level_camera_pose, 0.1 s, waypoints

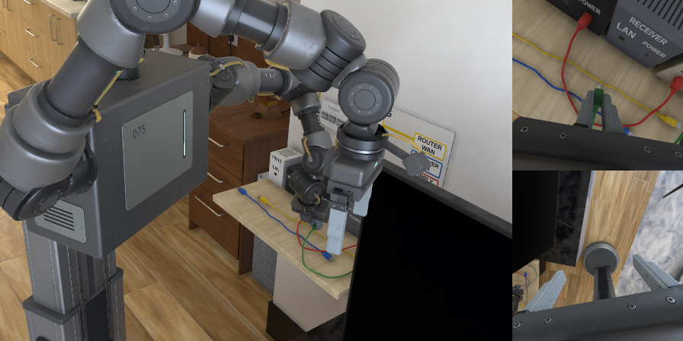R 163 450 716, 0 100 0, -45 0 -89, 110. L 233 913 1451, 26 87 43, 85 1 -52, 14. Base. Camera 1781, 3 46 89, 100 -6 0
R541612429500600500455500411110 L558728613526587543585501448014 B500500500

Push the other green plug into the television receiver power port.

L566729612533587536574500433000
